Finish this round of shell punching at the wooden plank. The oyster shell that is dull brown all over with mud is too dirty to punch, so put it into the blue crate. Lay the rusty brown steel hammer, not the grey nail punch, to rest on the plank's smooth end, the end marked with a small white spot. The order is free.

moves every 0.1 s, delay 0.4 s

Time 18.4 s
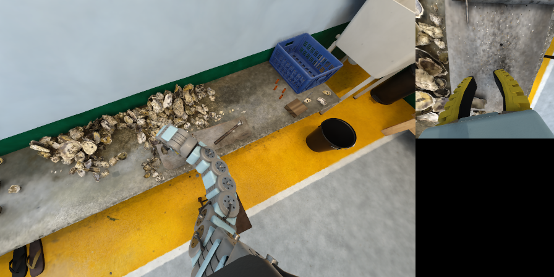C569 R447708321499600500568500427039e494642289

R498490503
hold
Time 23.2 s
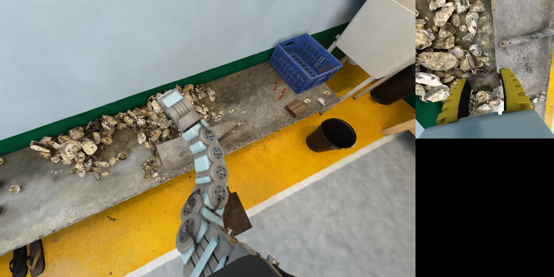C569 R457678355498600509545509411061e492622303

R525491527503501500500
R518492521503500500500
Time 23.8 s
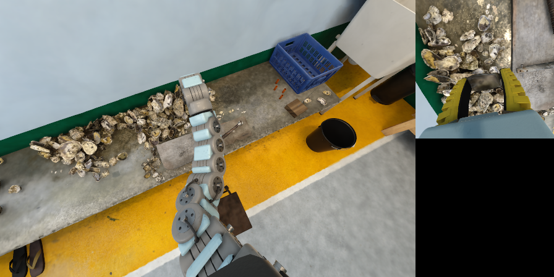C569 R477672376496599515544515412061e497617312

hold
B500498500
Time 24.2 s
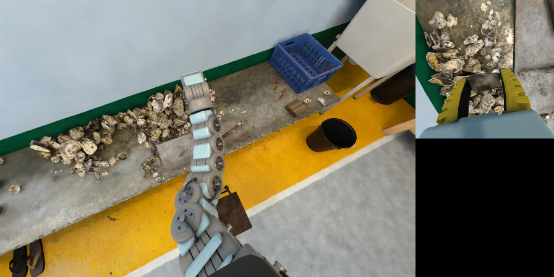C569 R479672377497599516545516412061e497616313

B500482500
B500477500
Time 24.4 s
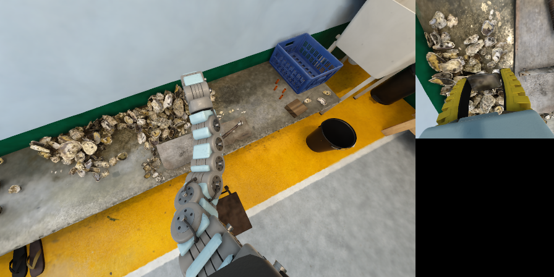C569 R479672377497599516545516412061e497616313

B500472500
B500468500
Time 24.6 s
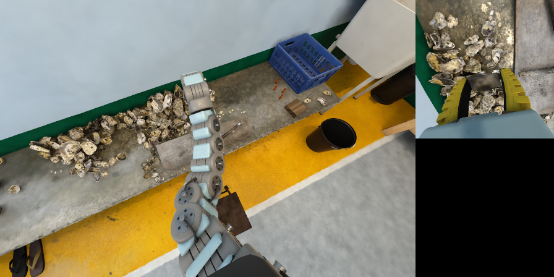C569 R478672377497599516545516412061e496616312

B501463500
B501459499
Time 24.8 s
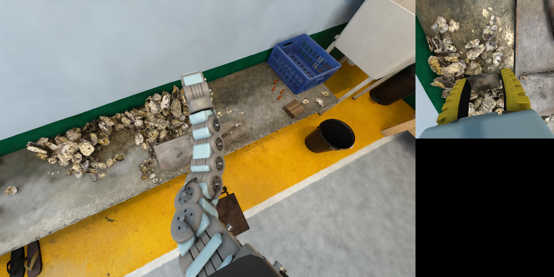C569 R478672377497599516545516412061e496616312

B500455499
B500451500
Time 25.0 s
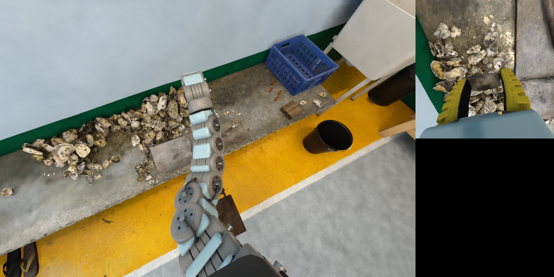C569 R478672377497599516545516412061e495616312

B500447500
B500443500
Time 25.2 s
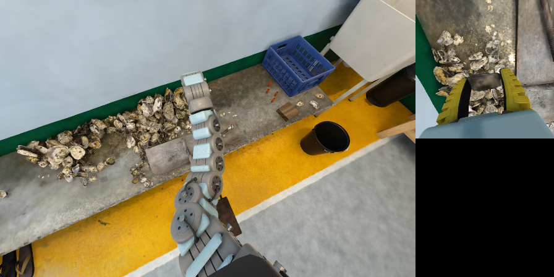C569 R478672377497599516545516412061e495616312

B500441500
B500438500
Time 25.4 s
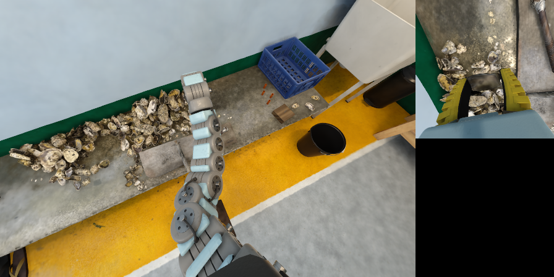C569 R479672377497599516545516412061e494616312

B500435499
B500433499
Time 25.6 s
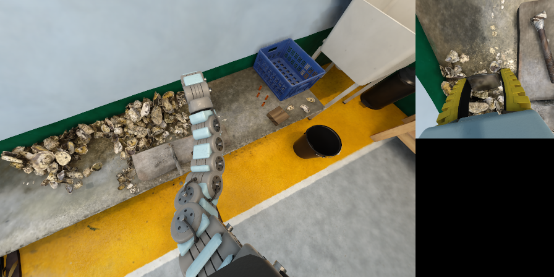C569 R478672377497599516545516412061e494616311

B501431500
B501429500
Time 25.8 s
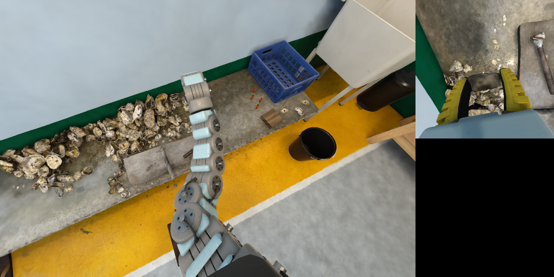C569 R479672377497599516545516412061e493616311

B500428499
B500428499
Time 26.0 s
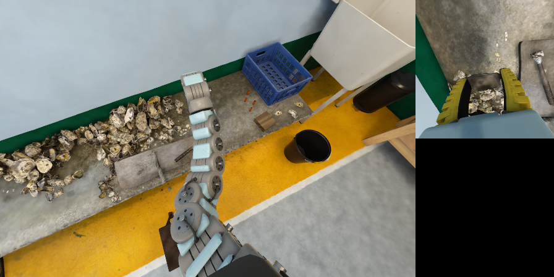C569 R479672377497599516545516412061e493616311

B500427500
B500427500
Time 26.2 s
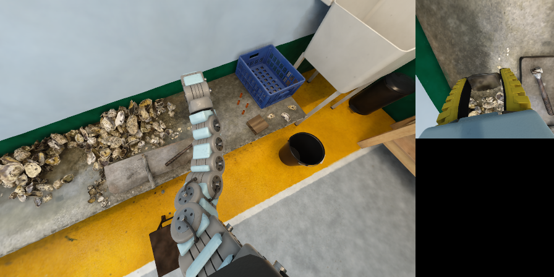C569 R479672377497599516545516412061e493616311

B501427500
B501428499
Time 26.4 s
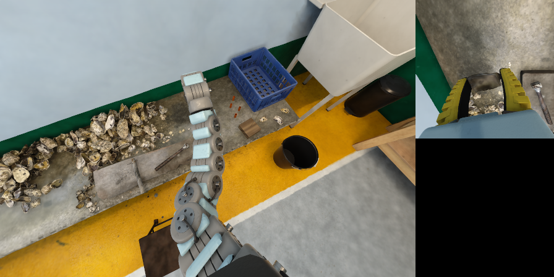C569 R479672377497599516545516412061e493616311

B500429499
B500431500
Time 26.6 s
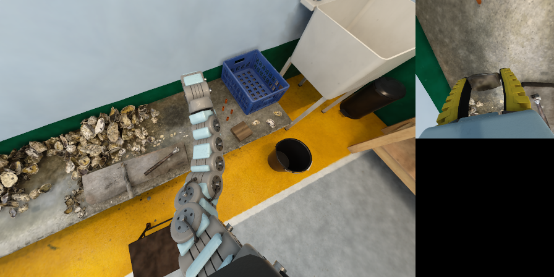C569 R479672377497599516545516412061e493616311

B501432500
B501434500
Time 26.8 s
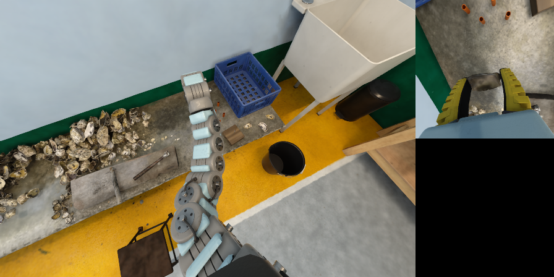C569 R479672377497599516545516412061e493616311

B500436500
B500439499
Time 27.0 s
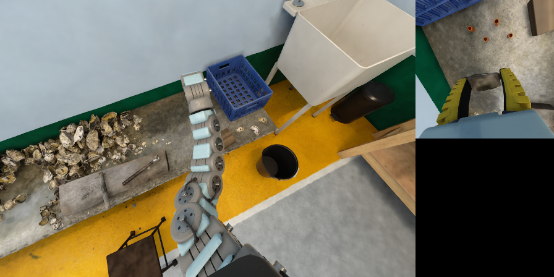C569 R479672377497599516545516412061e493616311

B501442499
B501445500
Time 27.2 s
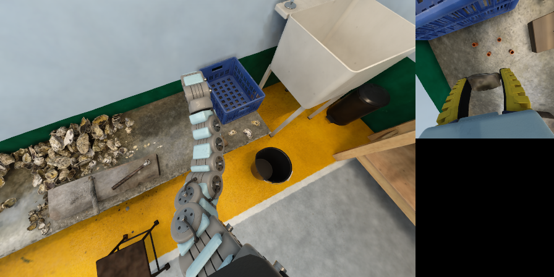C569 R479672377497599517545516412061e493616311

B500449500
B500453500
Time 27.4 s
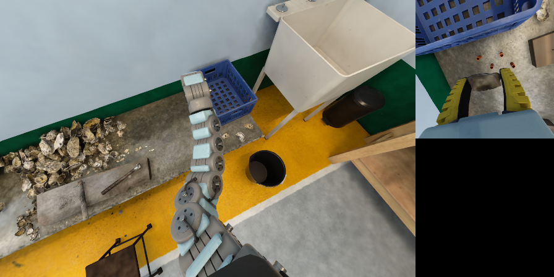C569 R479672377497599516545516412061e493616311

B501456500
B501461500
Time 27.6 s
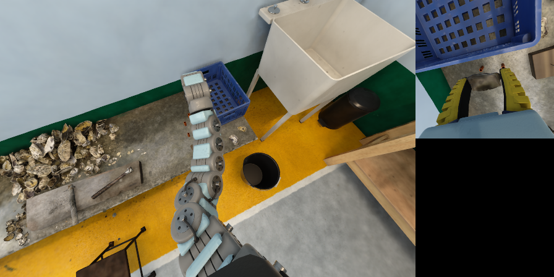C569 R479672377497599517545516412061e494616311

B500465499
B500470499
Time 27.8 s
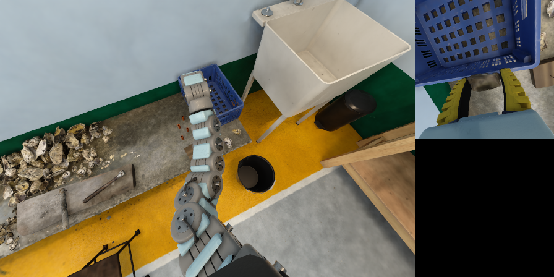C569 R479672377497599516545516412061e494616312

B500475500
B500480500
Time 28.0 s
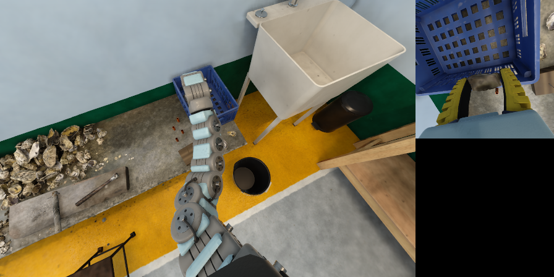C569 R479672377497599517545516412061e495616312

B501485500
B500490500
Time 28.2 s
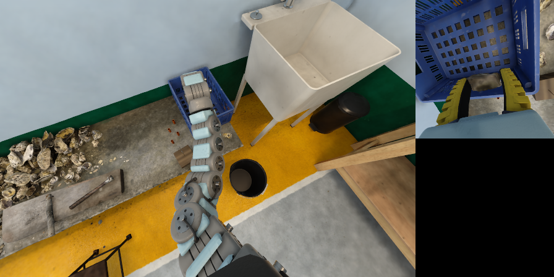C569 R479672377497599516545516412061e495616312

B499495500
hold
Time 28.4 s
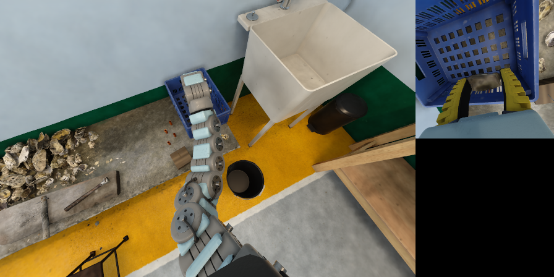C569 R479672378497599516545516412061e496616312

hold
hold
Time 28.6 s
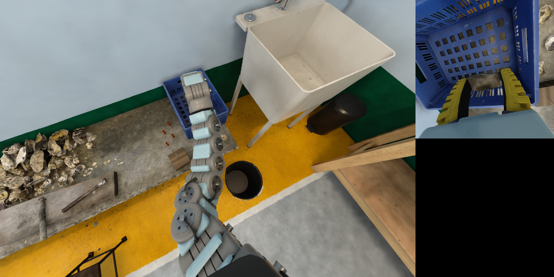C569 R479672377497599516545516412061e496616312

hold
R501502499
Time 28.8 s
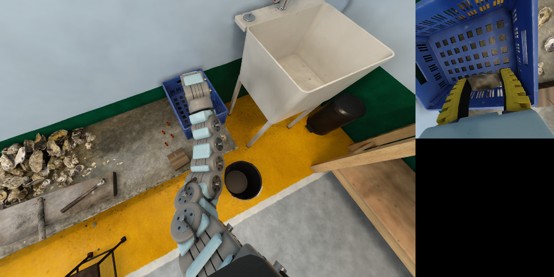C569 R479672377497599516545516412061e496616313

R503513498498500500500
R506526497496500499500
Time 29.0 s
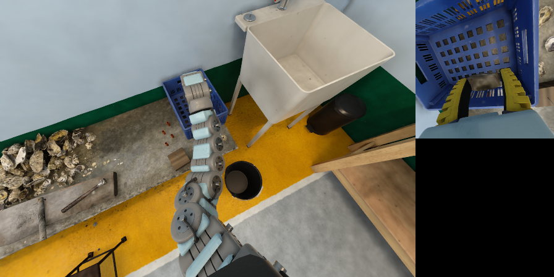C569 R479672377497599516545516412061e497616313

R508536496495500499500
R508543495494500499500
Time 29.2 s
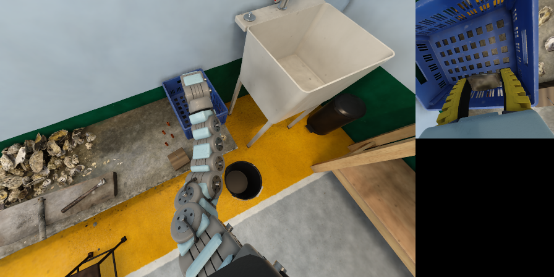C569 R479672377497599516545516412061e497616313

R506544497494500499500
R504542499494500498500
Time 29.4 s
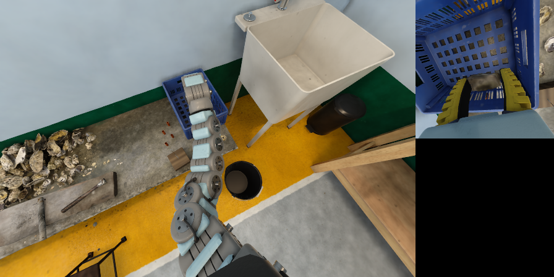C569 R480676377497599514545514412061e496617313

R501540500496500498500
R501540500498500499500
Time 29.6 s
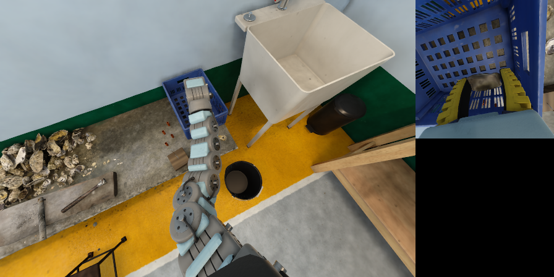C569 R481685376498600509545509411061e495620314

R502536498
R502530499500500500500
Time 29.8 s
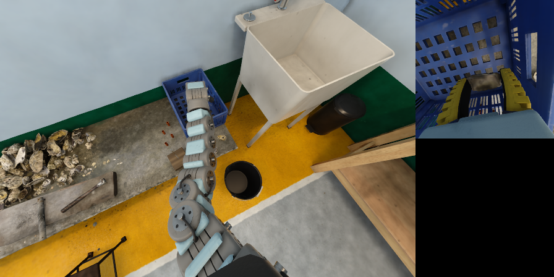C569 R483695375498600503545504411061e491622316

R501523500
R500517501
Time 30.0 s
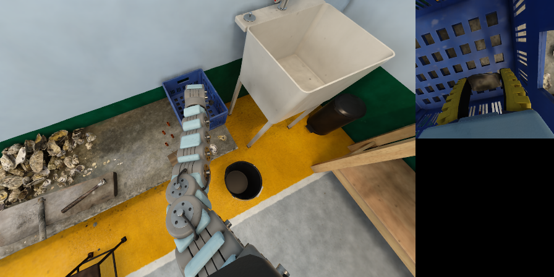C569 R482704375499600500545500411061e486623319

R501512498501500500500
R501507498501500500515
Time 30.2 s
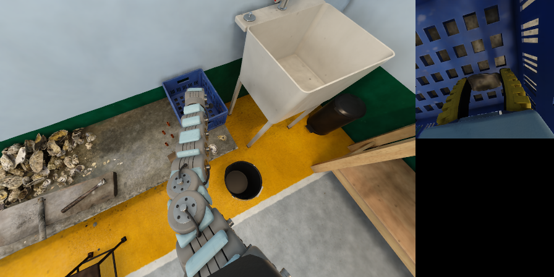C569 R483711375500600499545499411061e485623322

R500504499500500500511
R500502501
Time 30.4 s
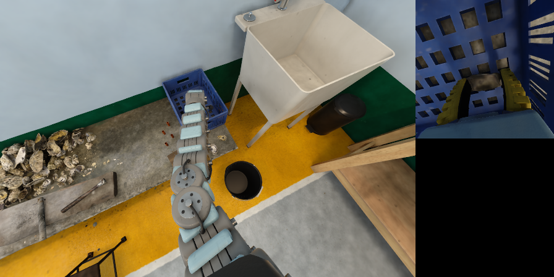C569 R483716375500600499545499411061e485624324

R501501501
hold
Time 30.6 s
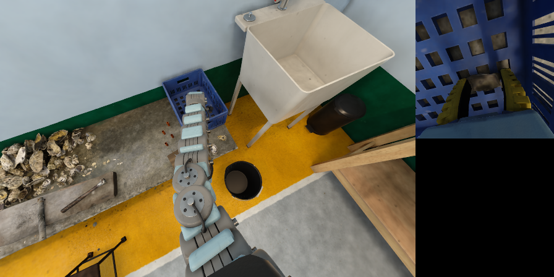C569 R483718375500600500545500411061e485626324

hold
hold
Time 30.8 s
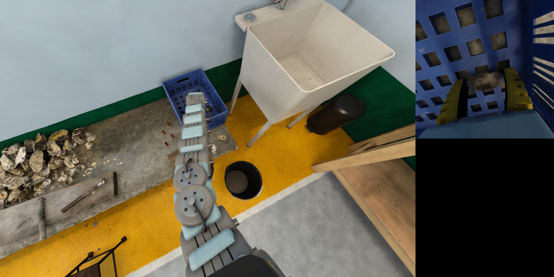C569 R483719375500600500545500411072e485626324

hold
hold
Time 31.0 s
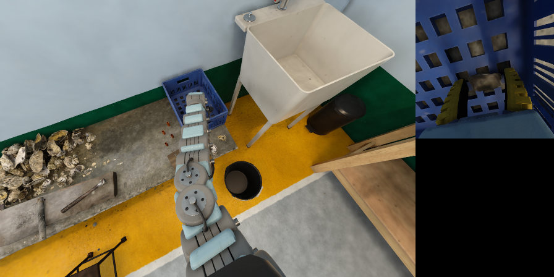C569 R483719375500600500545500411072e486626325

R500487500
R499473501
R498463501501500500500e494486489
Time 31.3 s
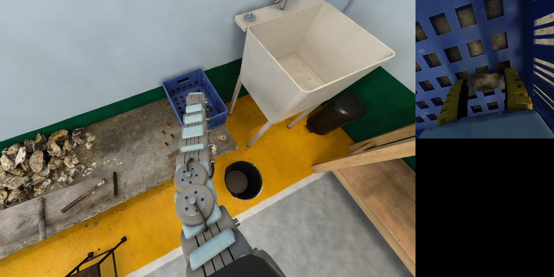C569 R483719375500600500545500411072e486626325

R499458500e497486487
R500454500502500500500e499482487
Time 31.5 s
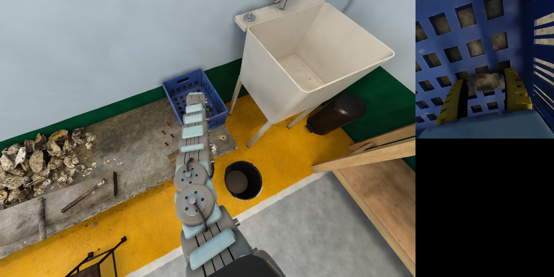C569 R483718375500600500545500411072e486626325

R498451503505500500500e497478485
R496449504506499500500e498477485
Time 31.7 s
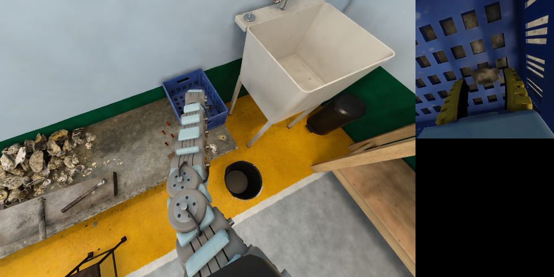C569 R483711375499600500545501411072e484623323

R496452503506499501500
R499458504505500501500e507484491
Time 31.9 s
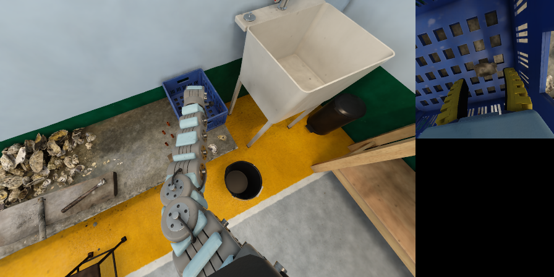C569 R483701375499600502545502411072e484620320

R499465505503501500500e518496497
R498469505503500500520e523501500
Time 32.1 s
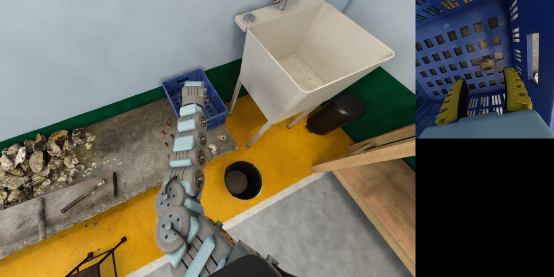C569 R482690376498600507545507411072e483616316

R499473502502499501500e520498501
R498475501502500501500e513494502
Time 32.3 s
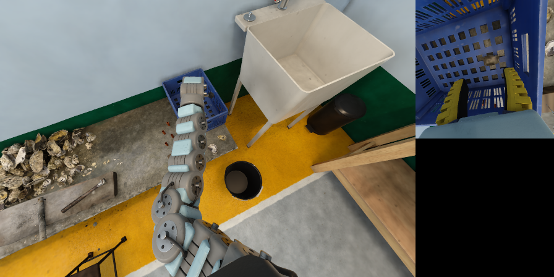C569 R481680376497599512546512412072e484610312

R499485501e508496501
R500494501
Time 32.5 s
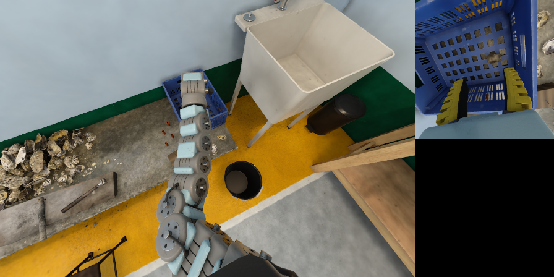C569 R481672378498599515545514412072e487609311

hold
hold
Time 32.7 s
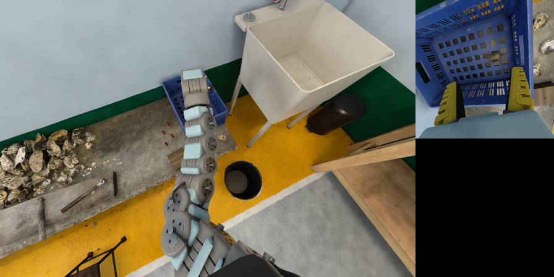C569 R481666378497599517546516412092e491609311

hold
hold
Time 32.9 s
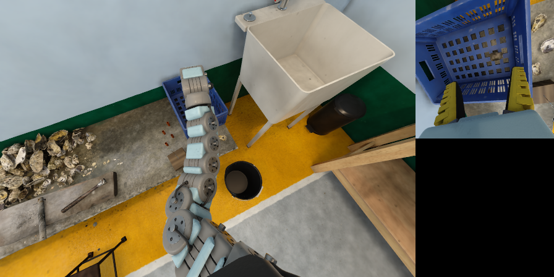C569 R480664378497598518545517412092e493608311

hold
hold
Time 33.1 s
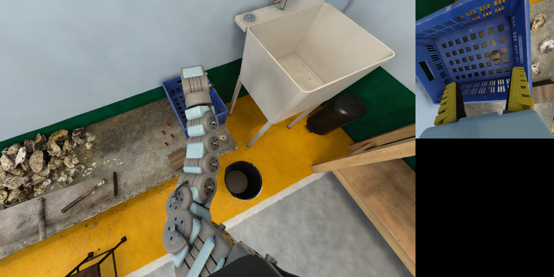C569 R480664378497598517545517412092e493608311

hold
hold
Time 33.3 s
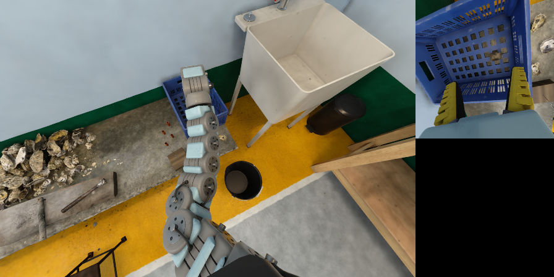C569 R480664378497598517545516412092e493608311

hold
hold
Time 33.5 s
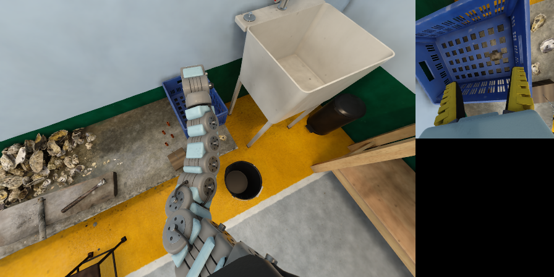C569 R480664378497599517545516412092e493608311

hold
hold
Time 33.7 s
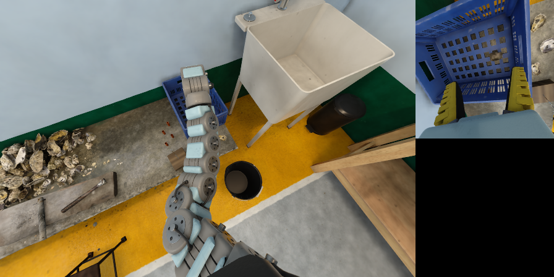C569 R480664378497599517545516412092e493608311

done
